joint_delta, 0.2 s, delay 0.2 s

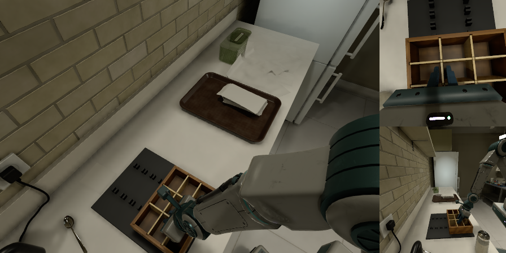R joints -20 32 2 129 19 -8 -16, 514 170 52, 42 13 -90, 29 -96 -1, 18. Torso joints 580. Camera 340 254 734, 46 -41 -78, -65 -76 1

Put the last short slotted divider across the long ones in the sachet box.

R489478487503504519499500
